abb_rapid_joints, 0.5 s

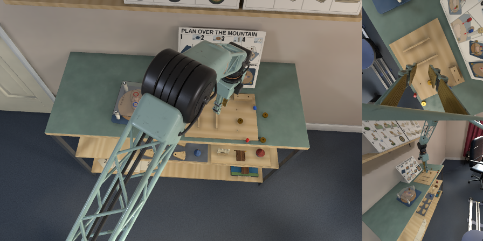R joints 29 57 76 1 48 -84, 857 -450 950, 0 2 -100, 82 -57 -1, 44. Torso joints 224. Base. Camera 219 -289 2021, 46 2 -89, 6 -100 1
MoveAbsJ [28.8,56.6,75.7,0.8,48.2,-84.3], vmax, fine, tool0;
g_MoveTo 43.7;
Set_torso [224.2];
Set_base [0.0,0.0,0.0];

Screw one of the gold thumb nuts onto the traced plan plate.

MoveAbsJ [34.1,62.0,68.2,0.2,49.9,-106.9], vmax, fine, tool0;
Set_base [0.0,0.2,0.0];
